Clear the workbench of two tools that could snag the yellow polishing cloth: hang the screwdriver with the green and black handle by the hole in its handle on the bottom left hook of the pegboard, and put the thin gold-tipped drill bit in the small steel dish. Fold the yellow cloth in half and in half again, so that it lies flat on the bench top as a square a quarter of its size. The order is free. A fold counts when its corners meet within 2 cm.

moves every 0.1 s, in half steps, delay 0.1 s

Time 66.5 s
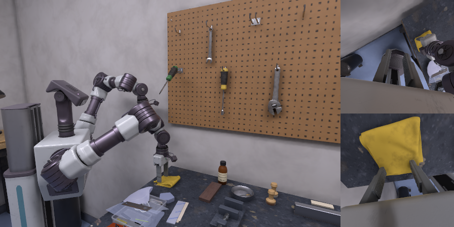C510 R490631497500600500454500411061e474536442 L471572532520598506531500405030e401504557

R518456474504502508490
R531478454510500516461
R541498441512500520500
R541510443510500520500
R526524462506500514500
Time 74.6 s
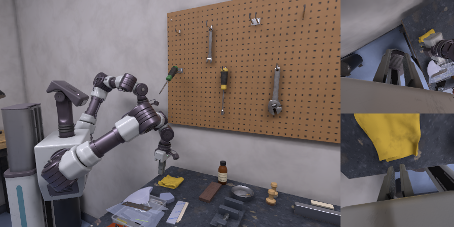C510 R487625498487599505458499409015e475536437 L471572532520598506531500405030e401504556

R500500496502500496500
R508504482504502486500e500492472
R518506470508502476500e501488450
R518510466510502474500
R512514470508500480500
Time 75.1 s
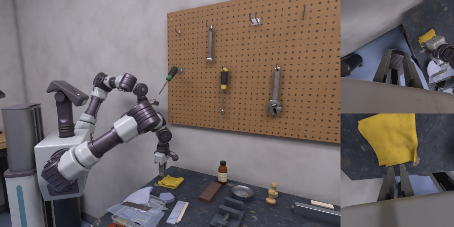C510 R490626494499600509457508410015e475535432 L471572532520598506531500405030e401504556

R504520478504500488500
R498524484500500496500
R490518480494500502500
R486508474490500504500
R484502472490500504500
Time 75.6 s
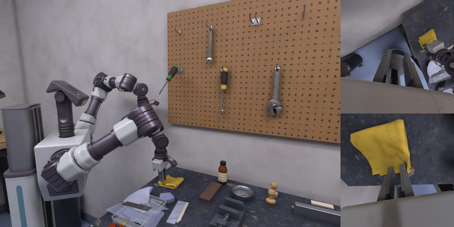C510 R490631488505599510458511410015e476536425 L471572532520598506531500405030e401504556

R484502472490500504500
R488504480492500504500
R494508492492500504500
R496510498494500504500
R496510498494500504500
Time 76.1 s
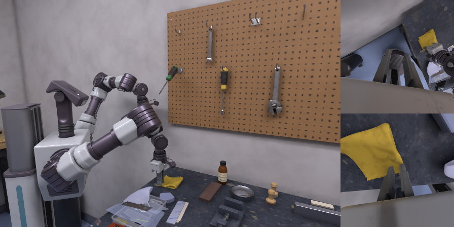C510 R488633484501600502457502410015e476536426 L471572532520598506531500405030e401504556

hold
R498500498
R498484500
R498464506
R498460526502500506500
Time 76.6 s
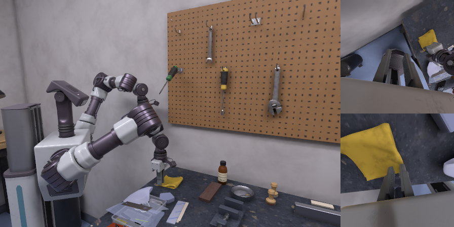C510 R488631484500600500457500410015e476536428 L471572532520598506531500405030e401504556

R497470548506500512500
R497482562508500516500
R497488562508500518500
R497494542506500512500
hold
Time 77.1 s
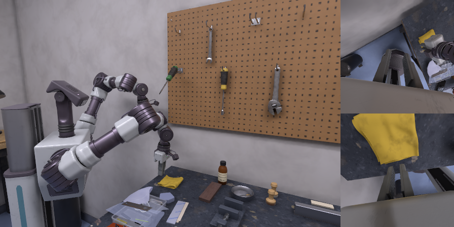C510 R487625497488599505457499410015e475536436 L471572532520598506531500405030e401504556

hold
hold
R502518500496498490500e496500514
R504538502492496484500e498506526
R502540500494498486500e502512522
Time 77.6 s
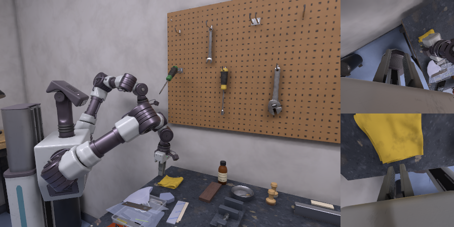C510 R488628498491600503458499409015e475536438 L471572532520598506531500405030e401504556

R500530498498500494500
R500520496
R500510498
R502504504
R504504508
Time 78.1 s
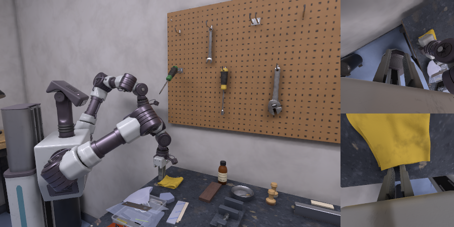C510 R488634498495600502459500409015e475539441 L471572532520598506531500405030e401505556

R506504510
R506502510
R502494508
R496484502
R490472492
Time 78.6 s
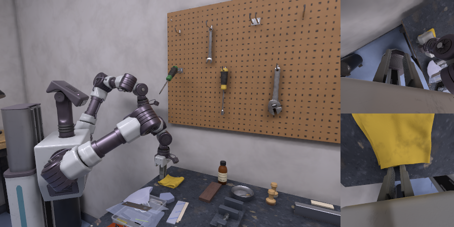C510 R489633501495600501459499409015e475539444 L471572532520598506531500405030e401505556

R486464482
R482460476
R484460476
R490474484
hold
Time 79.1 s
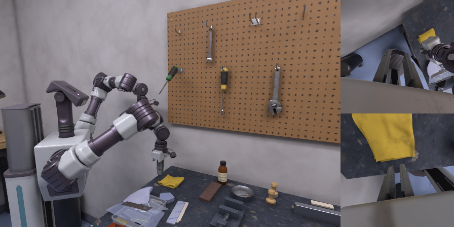C510 R486624496496600502459500409015e473534438 L471572532520598506531500405030e401505556

R498500498
R498500498
R498500500500504500520
R508502508500520500500
R520508518500538498500
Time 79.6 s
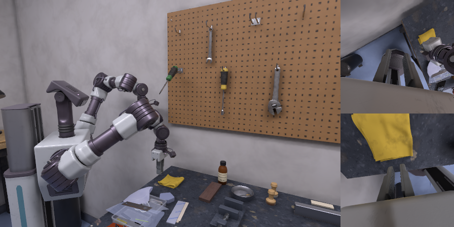C510 R486624496495600502456500410019e472533437 L471572532520598506531500405030e401505556

R526510522500548498500
R526510524500552496500
R526510522500552496500e504518526
R522510520500548496500e504516526
R514506512500530498500e504514516
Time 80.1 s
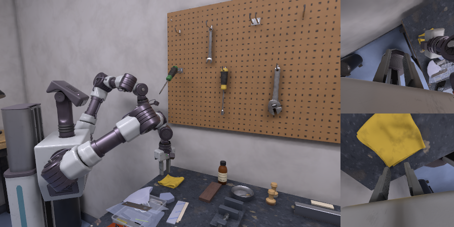C510 R493627502498600503422501437035e474538443 L471572532520598506531500405030e401505556

Re502506506
hold
hold
R500508498
R500516498
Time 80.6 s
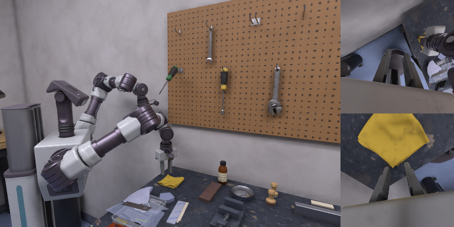C510 R494627503499600503417501444035e474539445 L471572532520598506531500405030e401504556

R500522498
R498522498
R498518498
R498514498502500500496
R498510498
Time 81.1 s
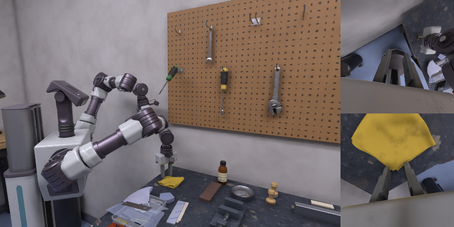C510 R495632503499600503417501444034e476542445 L471572532520598506531500405030e401504556

R498510498500500500500
hold
hold
hold
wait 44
R496508496500500502497
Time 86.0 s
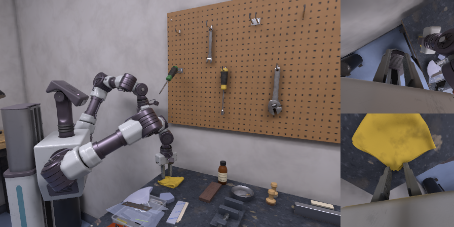C510 R495633504500600504417502444030e476543445 L471572532520598506531500405030e401504556

hold
R496508498
hold
R496508496
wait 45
R496508496498500502497
